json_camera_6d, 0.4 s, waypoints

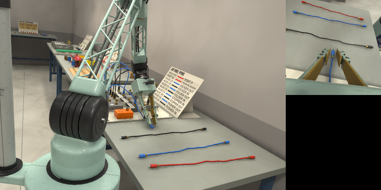R 48 142 1259, 21 94 -28, -86 4 -52, 30. Base. Camera 534, 13 -95 -29
{"arm": {"position": [0.048, 0.142, 1.259], "rotation": [0.471, -0.350, -0.809, -0.855, 0.042, -0.516], "gripper": 0.030}, "base": [0.000, 0.000, 0.000]}

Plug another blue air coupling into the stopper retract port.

{"arm": {"position": [0.049, 0.155, 1.259], "rotation": [0.479, -0.357, -0.802, -0.849, 0.044, -0.526], "gripper": 0.030}, "base": [0.000, 0.000, 0.000]}
